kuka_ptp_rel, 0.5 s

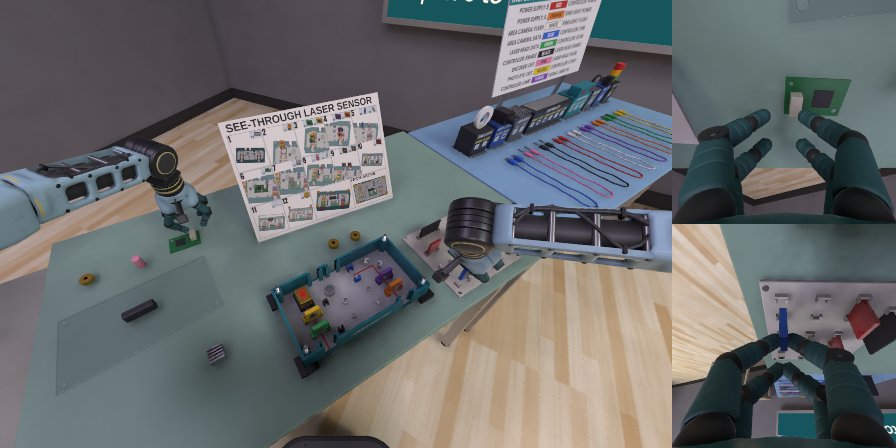R joints 100 56 -115 121 59 -92 37, 461 -299 76, 29 -46 -84, 85 53 0, 2, tips 19 -9 130, 19 9 131, -19 4 131, -19 -6 130. L joints 94 45 -113 64 92 -66 -41, 614 379 45, 18 10 -98, -49 87 0, 28, tips 18 22 131, 19 -22 131, -19 -21 131, -19 22 131. Torso joints 699. Base. Head 0 47. Camera 134 0 549, 68 0 -73, 0 -100 0

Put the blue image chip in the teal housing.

R: PTP_REL {A1 4.06, A2 -3.88, A3 2.99, A4 7.55, A5 -1.27, A6 10.61, A7 -23.21}
R: GRIP(0.0)
L: PTP_REL {A1 -0.14, A2 -0.14, A3 0.00, A4 -0.21, A5 0.03, A6 0.08, A7 -0.05}
L: GRIP(27.6)
SET_torso({t1 0.8})
